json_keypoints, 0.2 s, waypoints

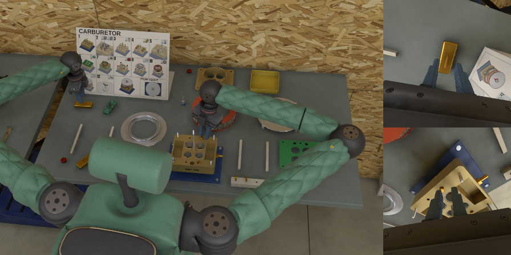R 562 -109 116, -19 9 -98, -42 -91 0, 18. L 718 474 57, 0 0 -100, 99 13 0, 30. Base. Camera -575 -334 1512, 63 15 -76, 21 -98 -2
{"right": {"points": [584.6, -119.7, 232.9, 570.1, -92.0, 115.5, 553.8, -126.7, 115.6]}, "left": {"points": [717.9, 474.6, 177.2, 742.7, 477.5, 57.2, 693.2, 471.2, 57.2]}, "base": [0.0, 0.0, 0.000]}

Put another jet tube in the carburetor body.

{"right": {"points": [565.2, -155.6, 239.7, 551.4, -127.5, 122.2, 534.0, -161.6, 122.4]}, "left": {"points": [717.9, 473.9, 177.3, 742.7, 476.9, 57.3, 693.1, 470.6, 57.3]}}
